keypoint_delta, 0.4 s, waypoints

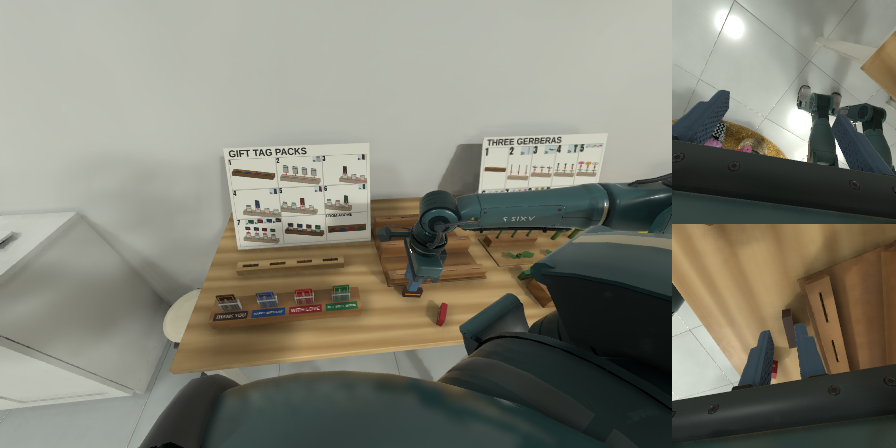R 179 458 307, 0 100 0, 4 0 100, 24. L -485 319 23, 0 100 0, 88 0 47, 110. Base. Head -28 42. Camera 531, 0 67 74, 100 0 0

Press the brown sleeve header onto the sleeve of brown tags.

R519522502500501500502500500 B500500500
